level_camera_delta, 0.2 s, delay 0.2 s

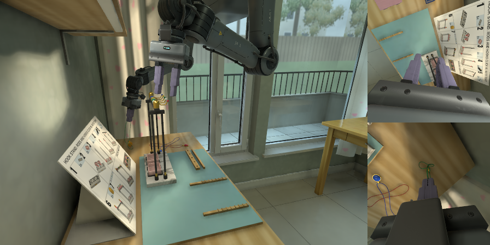R -316 292 1022, -22 97 -5, -93 -19 31, 0. L -51 68 517, -15 99 -6, -96 -13 26, 34. Base. Camera 472, -1 30 96, 100 2 0

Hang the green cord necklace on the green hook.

R489402500497500511499 L500500500500500500500 B500500500
